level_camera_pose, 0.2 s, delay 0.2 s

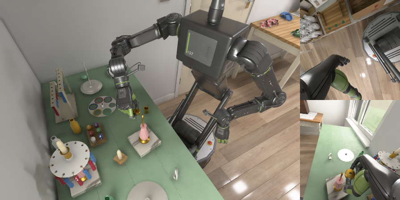R -65 623 508, 37 93 -4, -12 1 -99, 16, tips 17 25 107, 17 66 108, 6 45 63, -10 43 56, -22 42 51. L 438 932 616, 60 62 50, 31 -76 58, 96, tips 15 12 123, 21 -106 124, 4 -106 125, -13 -107 122, -28 -104 102. Base. Camera 1630, -1 73 69, 100 1 0
R484656377537593496488501401016t500500500i500500500m500500500r500500500l500500500 L610733404560562550531424558096t500500500i500500500m500500500r500500500l500500500 B500500500

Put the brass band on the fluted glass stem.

R489656376537593497488501401001t500516493i504483491
